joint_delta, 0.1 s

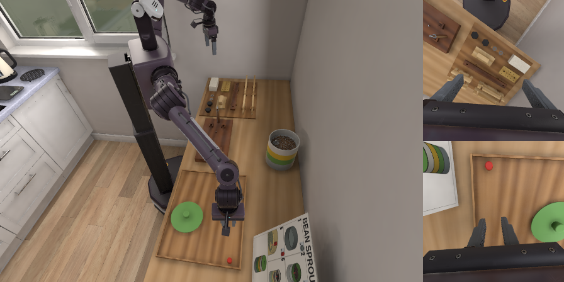R joints 16 118 -75 71 -40 43 -1, 135 -765 113, 0 1 -100, -93 36 0, 28. L joints 156 28 -118 112 -76 54 166, 383 108 373, 0 0 -100, 0 100 0, 110. Torso joints 763. Base. Camera 10 -1100 956, 18 66 -73, 94 -33 -7

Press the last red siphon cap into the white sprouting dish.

R471445485391516546479500 L500499499499500500499500 B500500500
